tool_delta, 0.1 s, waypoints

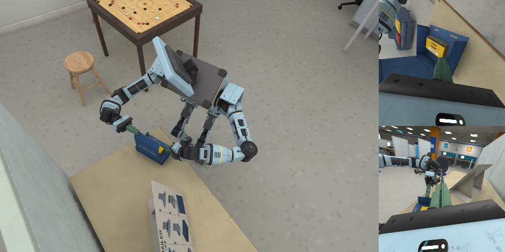R -238 1183 734, 85 0 -52, -48 -38 -79, 2. L -69 1330 699, -66 64 39, 55 77 -32, 0. Base. Camera 2251, 3 83 55, 100 -4 0

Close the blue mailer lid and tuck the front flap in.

R498491500500500473498 L500503503499500500500 B500500500
